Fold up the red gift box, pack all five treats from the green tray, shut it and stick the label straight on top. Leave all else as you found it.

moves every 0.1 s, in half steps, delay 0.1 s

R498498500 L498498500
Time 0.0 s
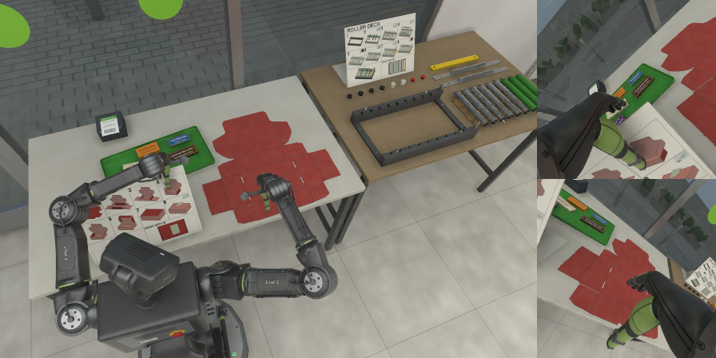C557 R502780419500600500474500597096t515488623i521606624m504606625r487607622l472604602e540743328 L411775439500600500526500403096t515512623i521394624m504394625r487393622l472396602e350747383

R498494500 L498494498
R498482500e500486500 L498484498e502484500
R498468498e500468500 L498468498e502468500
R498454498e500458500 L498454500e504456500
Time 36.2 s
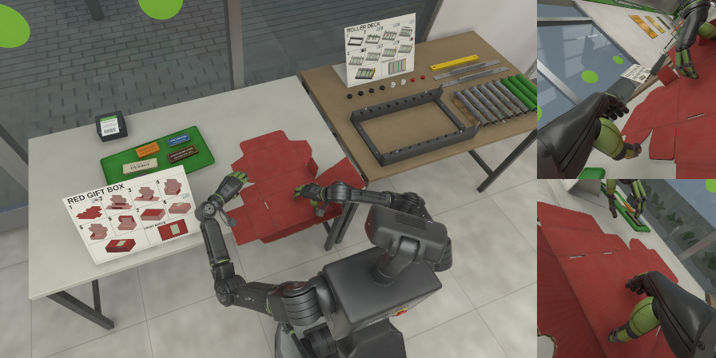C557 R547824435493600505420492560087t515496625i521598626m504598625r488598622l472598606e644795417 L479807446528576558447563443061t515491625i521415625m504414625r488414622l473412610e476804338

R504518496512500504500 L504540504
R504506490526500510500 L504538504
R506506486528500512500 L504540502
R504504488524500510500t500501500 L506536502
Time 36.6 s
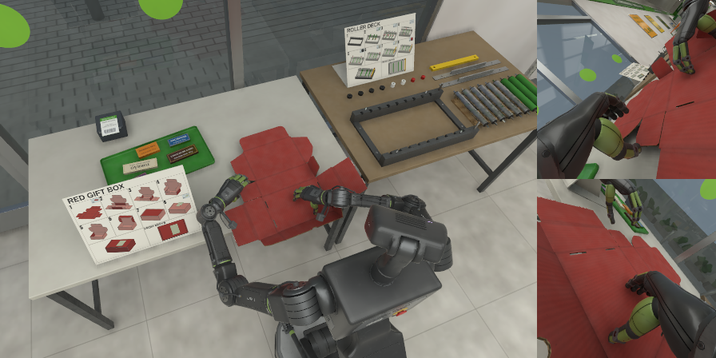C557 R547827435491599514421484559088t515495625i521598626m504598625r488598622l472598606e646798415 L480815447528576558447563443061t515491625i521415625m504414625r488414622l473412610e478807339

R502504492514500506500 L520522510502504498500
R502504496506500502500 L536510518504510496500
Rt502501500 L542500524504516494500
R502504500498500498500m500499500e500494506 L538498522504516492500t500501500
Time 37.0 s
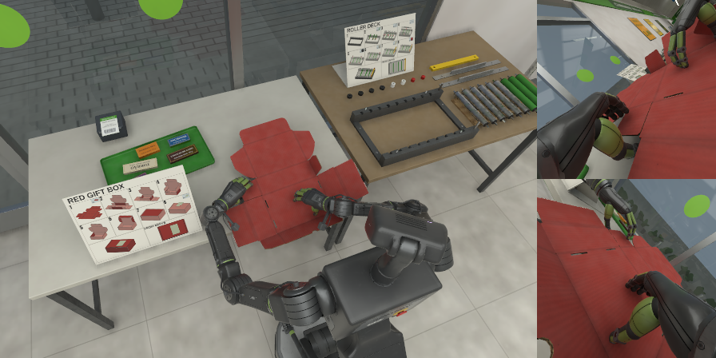C557 R547827434487596525421474556088t514495624i521598626m504598625r488598622l472598606e648801412 L484821449532575558447565446061t515491625i521415625m504414625r488414622l473412610e482808342

R498504504482500490500t502501500 L524498512502510494500
R496506508466502480500 L512494504t501504500i500497500m500497500r500498500l500497499
R494514508458502472500t502503501 L516470508500504500500t502504500
R494524506460500470500t502504501m500500501 L526442516502504500500m500498500
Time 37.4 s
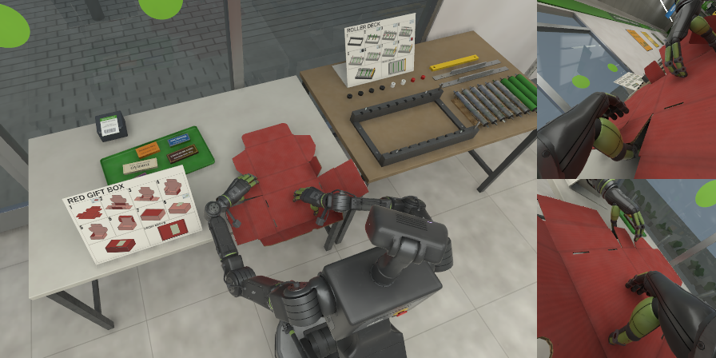C557 R547827434494599513420487559089t514493624i521598626m504597625r488598622l472598606e644797416 L489821452539573556445568451064t514493625i521414625m504414625r488414622l472412609e484807347

R498524502474500480500t503505501 L548436526
R506528496486500488500t500502500 L568452532
Rt499499500m501503502 L582486538
Ri501502499m501503502 L584518538500500498500t501498500
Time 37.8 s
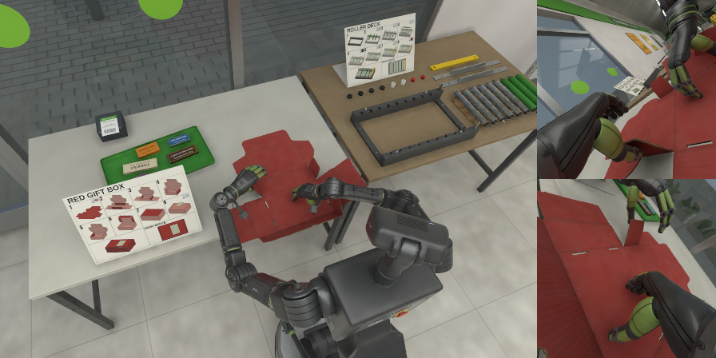C557 R545826435504600497420505560084t516497625i521597626m503596624r488598622l472598606e637793420 L499809457540572556444568453070t515497624i521412625m504412625r488412622l472409609e485805351

Rm501504502 L574552530t501497500
L556568520
Rm501505503 L530550510t501497500
L506510502
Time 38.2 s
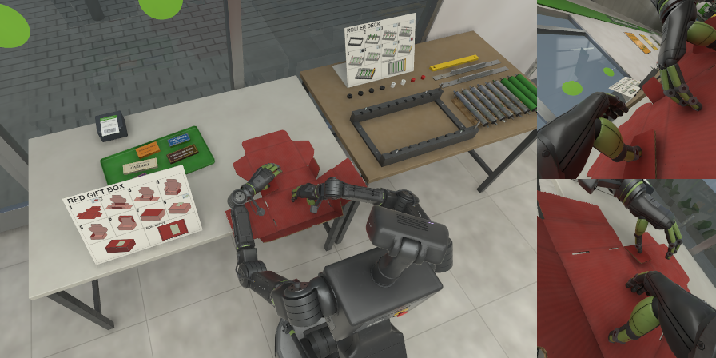C557 R546826435504600498420505560086t515496624i521598625m504596624r488598622l472598606e638794420 L514818463541572556444568453067t515495624i521412625m504412625r488412622l472409609e494809355

Ri500499501m501506503 L480468486
L458420470t503505500
Rm501507503 L446394456
Rm501508503 L452402444498502498500t500502500
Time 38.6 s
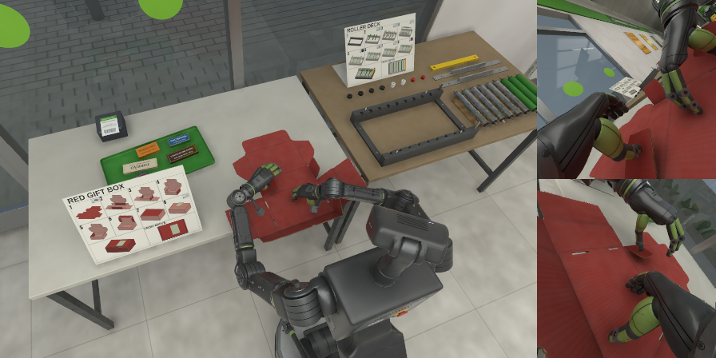C557 R546826435504600498420505560086t515496624i521598626m504595624r488598622l472598606e638794420 L511811460540572556444568452066t516493624i521412625m504412625r488412622l472409609e490809353

L472440418496504494500e454498440
Rm502509502 L492478390494506490500t499502500i500498500m500498500r500497500l500499500e466518408
L500496378494506488500
Rm501510502 L502494380494506490500l500499500
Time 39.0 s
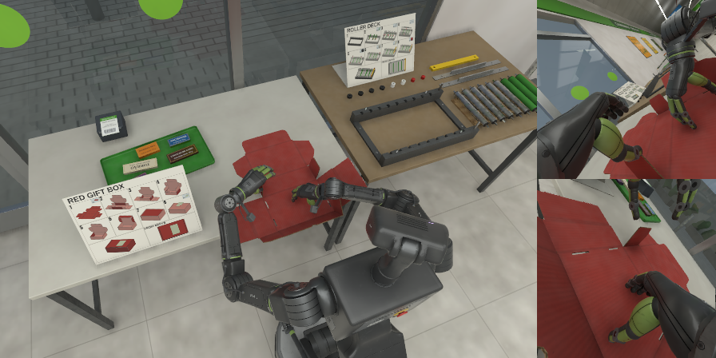C557 R546826435504600498420504560086t515496624i521598626m504596625r488598622l472598606e638794420 L505797442544572554446569452069t516495624i521412625m504411625r488411622l472409608e481808340

L500496380494508490500
Rm501510502 L498502378494508490500
Rm502511502 L508522382
L520540386
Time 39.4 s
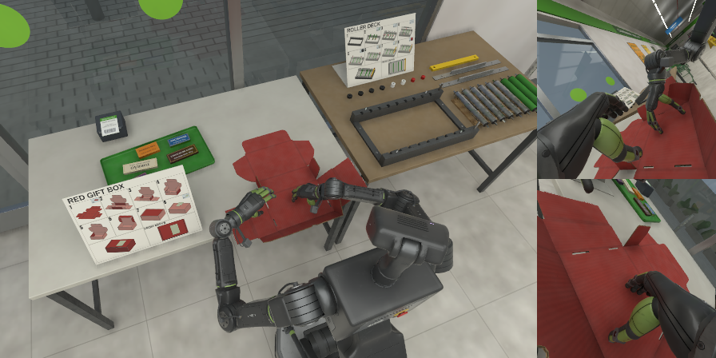C557 R546826435504600498420504560086t515496624i521598626m504596625r488598622l472598606e638793419 L505797412551571549449571452071t515496624i521410625m504410625r488409622l472408608e479812310

L526550390
Rm502512501 L530556402
L544584454
L548598512
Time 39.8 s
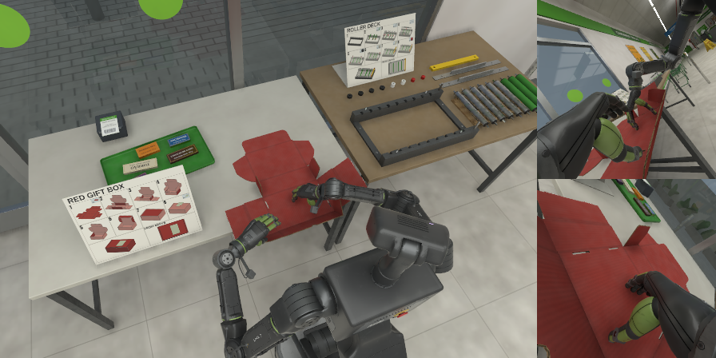C557 R546826435504600498420504560087t515496624i521598626m504597626r488598622l472598606e638793419 L511806392551570549449571452071t515496624i521410625m504410625r488409622l472408608e487814291

L514546546
L474474558
L470440568
Rm501512501 L496442576
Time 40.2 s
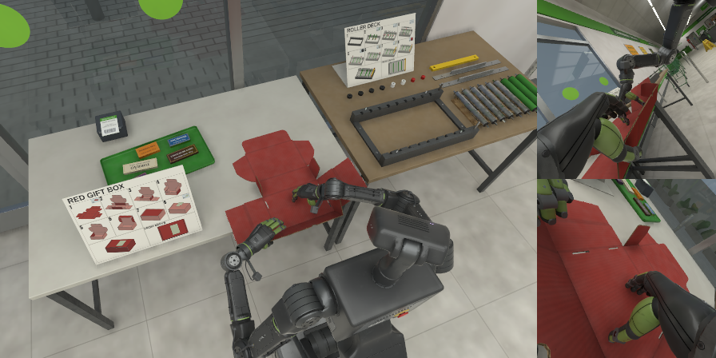C557 R546826435504600498420504560087t515496624i521598626m504597626r488598622l472598606e638793419 L513812399552571548449571452071t515497624i521410625m504410625r488409622l472408608e487817300

L532456574
Rm502513500 L564472564t500497501
L586494540t500496501
L594514518t501495501
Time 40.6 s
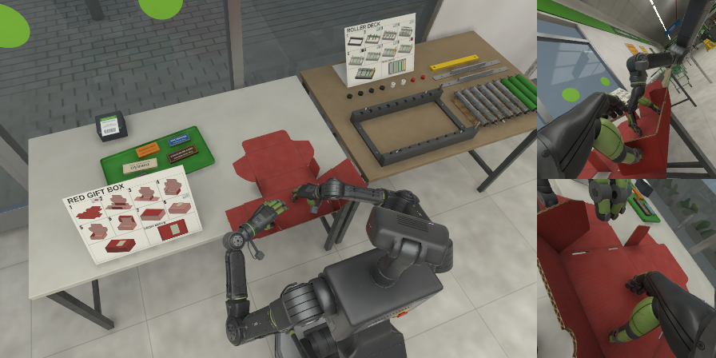C557 R546826435504600498420504560087t515496624i521598626m504597626r488598622l472598606e638793419 L519805412552571548448570451074t514500624i521410625m504410625r488409622l472408608e485817312

Rm502513500 L584534488t501494501
L566544468t502495500
Rm501513501 L536530474
Rm501513501 L504506496
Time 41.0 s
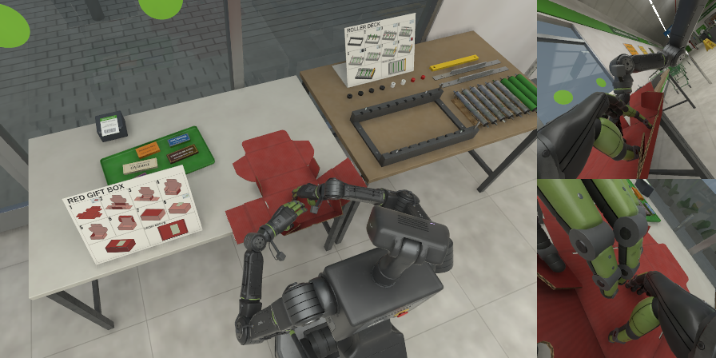C557 R546826435504600498420505560087t515496624i521598626m504598625r488598622l472598606e638794419 L537810411552571548448571451069t514494625i521410625m504410625r488409622l472408608e493821309

L456470522t502502500
L414436538t502503500
L402412526t500503500
L414406508t500502500
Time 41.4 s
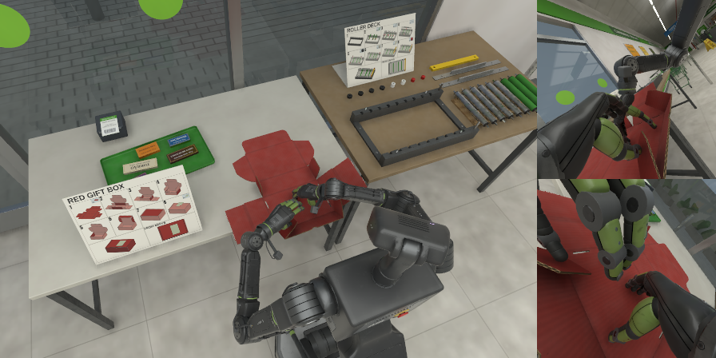C557 R546826435504600498420505560087t515496624i521598626m504598625r488598622l472598606e638794419 L530805413552571548448571452068t516494625i521410625m504410625r488409622l472408608e488819313

L448438498t499502500
L480478500
Rm501514501
hold
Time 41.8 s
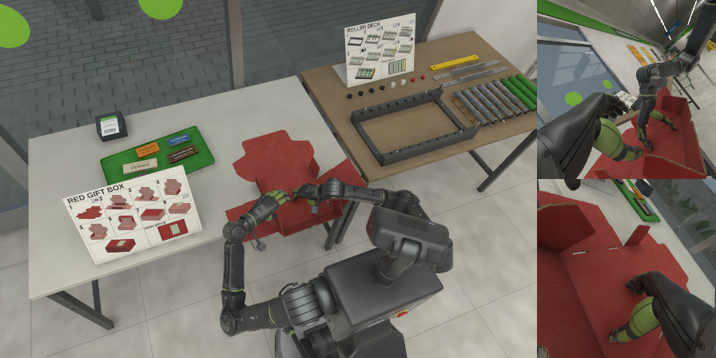C557 R546826435504600498420505560087t515496624i521598626m504598625r488598622l472598606e638794419 L518791413552571548449571452071t515496625i521410625m504410625r488409622l472408608e480813317

hold
hold
L498502506
L494504508
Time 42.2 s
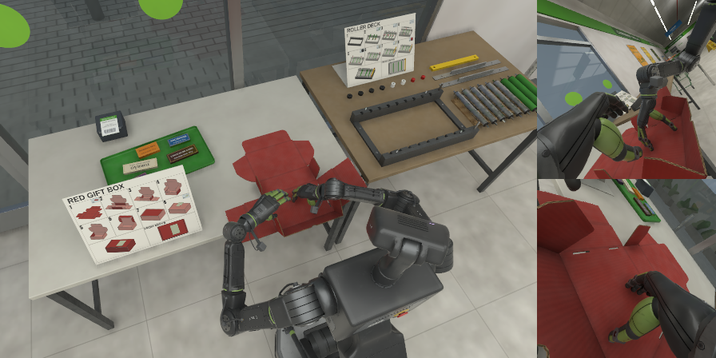C557 R546826435504600498420504560087t515496624i521598626m504598625r488598622l472598606e638794419 L519791413552571548449571452071t515496625i521410625m504410625r488409622l472408608e480813317

hold
hold
hold
Rm502515500 L450512492
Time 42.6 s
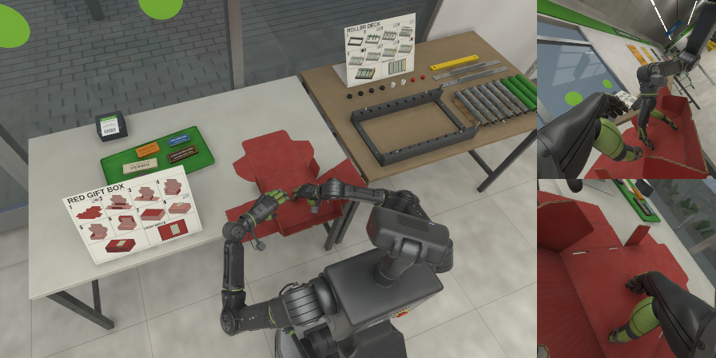C557 R546826435504600498420504560087t515496624i521598626m504598625r488598622l472598606e638794419 L518792414552571548449571452071t515496625i521410625m504410625r488409622l472408608e480813318

L402524480498502500500
L378528474498504500500
L378528474500504500500
L390548468502502496500
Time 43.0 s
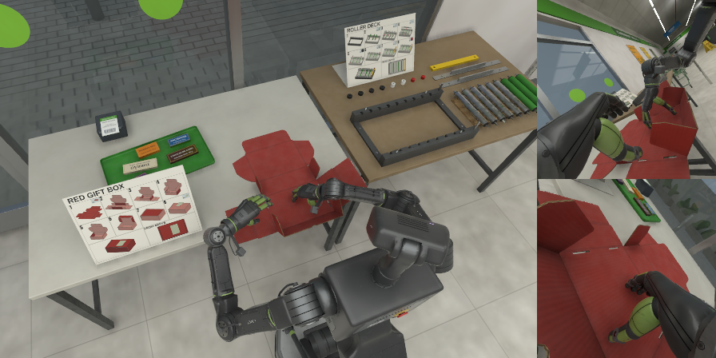C557 R546826435504600498420505560087t515496624i521598626m504598625r488598622l472598606e638794419 L499796409552571547448571452071t515496625i521410625m504410625r488409622l472408608e477811313

L402570460504502494500
L406578452504502494500
L410580452506500494500
L442606468508500490500
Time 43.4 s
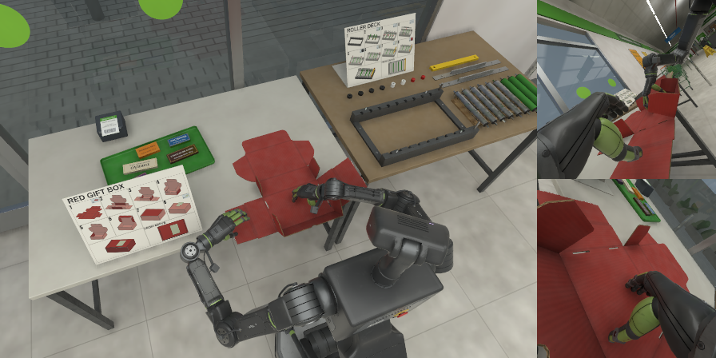C557 R546826435504600498420504560087t515496624i521598626m504598625r488598622l472598606e638794419 L478809400556567549450575456071t515496625i521410625m504410625r488409622l472408608e477810309

L486628490508500488500
L540586518506500492500
L572522534
L554468526498502502500
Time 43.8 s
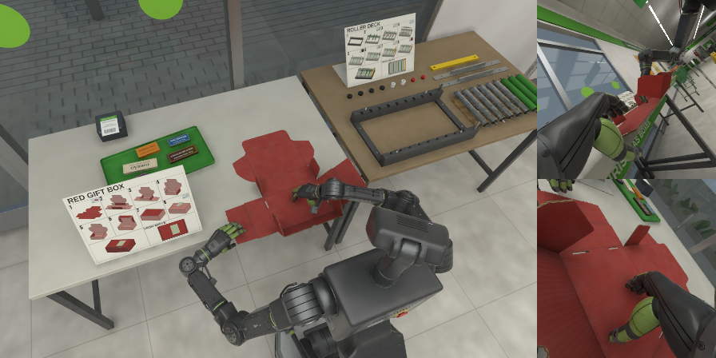C557 R546826435504600498420505560087t515496624i521598626m504598625r488598622l472598606e638794419 L481828400560559553456580460071t515496625i521410625m504410625r488409622l472408608e485817311

L516438512
L498422510496500504500
L502416518494498506500t500499500e470478496
L520416528490500510500e464474504
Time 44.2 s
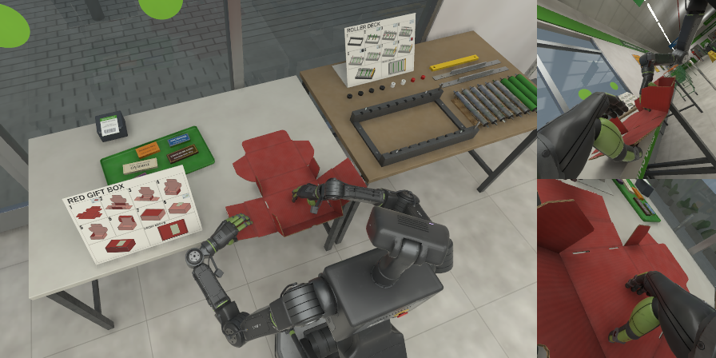C557 R546826435504600498420505560087t515496624i521598626m504598625r488598622l472598606e638794419 L483815402559562552454578459072t515497624i521410625m504410625r488409622l472408608e484816310

L536416538488500512500
L548420542490500510500
L556424544494500506500
L564436546t500497500
